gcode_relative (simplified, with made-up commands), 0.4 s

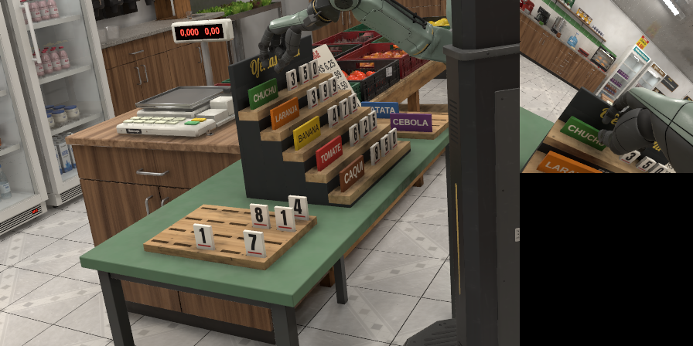R 158 459 1103, 27 25 -93, 68 64 37, 0, tips 24 56 146, 27 93 150, 7 40 110, -13 45 71. Base. Camera -1482 641 1391, 95 -6 -32, -10 -99 -13

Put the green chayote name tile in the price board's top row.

G91 G1 X-5.2 Y-6.4 Z6.9
